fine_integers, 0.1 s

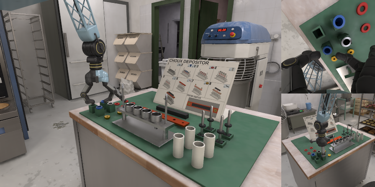R 559 417 977, 1 0 -100, 76 -65 1, 43, tips 0 -34 158, 30 125 156, 0 32 160, -30 125 157. Camera -15 -260 1277, 78 56 -28, 58 -82 -2
55855,41691,97689,28512,13100,60,4282,0,-3387,15779,3034,12508,15644,0,3225,16017,-3034,12468,15674

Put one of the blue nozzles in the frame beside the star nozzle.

55766,41713,96964,28515,13103,67,4269,0,-3287,15780,3034,12596,15592,0,3195,16008,-3034,12474,15667
